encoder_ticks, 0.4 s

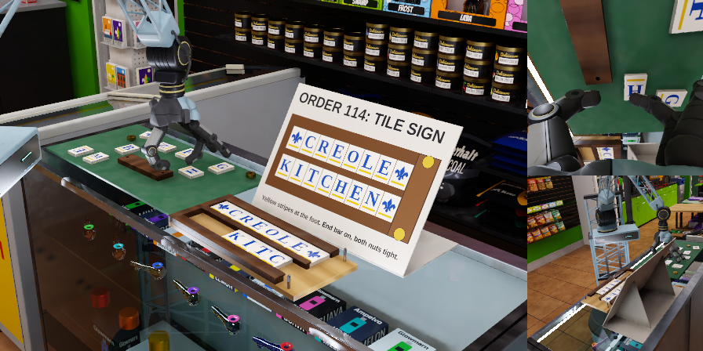R joints -12 29 32 124 -34 36 28, 482 311 41, 4 -6 -100, 75 66 -1, 45, tips 0 -35 158, 30 125 157, 0 33 161, -30 124 157. Torso joints 580. Camera 817 -1238 678, -7 92 -39, 100 8 1
1915,2380,2411,3460,1659,2456,2364,45,0,-35,158,30,125,157,0,33,161,-30,124,157,580

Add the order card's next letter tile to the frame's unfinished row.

1955,2400,2433,3435,1678,2416,2314,45,0,-35,158,30,125,157,0,33,161,-30,124,157,580
